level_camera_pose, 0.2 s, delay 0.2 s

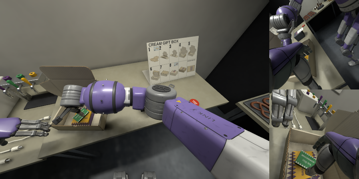R -310 443 222, -3 100 1, -86 -3 51, 65, tips 15 6 124, 21 86 125, 4 86 125, -12 86 121. L -418 387 79, 0 100 0, -97 0 -26, 96, tips 15 22 117, 21 -116 118, 4 -117 119, -12 -118 116. Base. Head 0 50. Camera 520, 0 76 64, 100 0 0
R423611305497600501414497551065t500500500i500500500m500500500r500500500 L395597270500600500403500474096t500500500i500500500m500500500r500500500 B500500500 E500500

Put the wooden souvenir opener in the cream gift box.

R437600302497600509413493550063t500502501 E501500
